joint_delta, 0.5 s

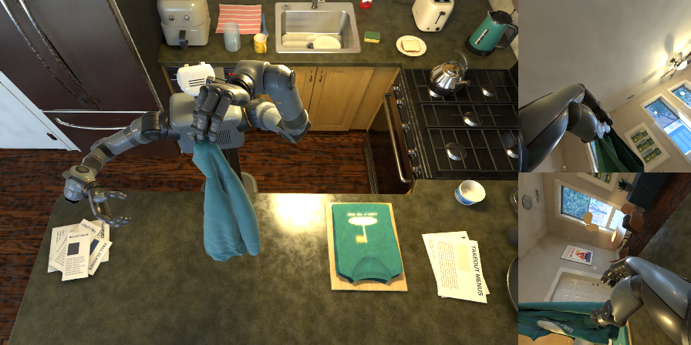R joints -8 60 35 116 -57 48 -107, 465 -283 525, 22 94 25, 94 -14 -32, 55, tips 17 13 124, 27 84 125, 6 86 124, -16 87 121. L joints 119 47 -23 56 -117 50 -168, 539 42 973, 84 -48 -25, -22 13 -97, 0, tips 12 -40 122, 24 -47 124, 6 -58 125, -13 -48 119. Torso joints 770. Base. Camera 882 112 1459, -45 5 -89, 14 99 -1

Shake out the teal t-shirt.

R411499479601471410681507t499494500i500502500m500502500r500499500 Lt511463479i498523487m500512494r500500500
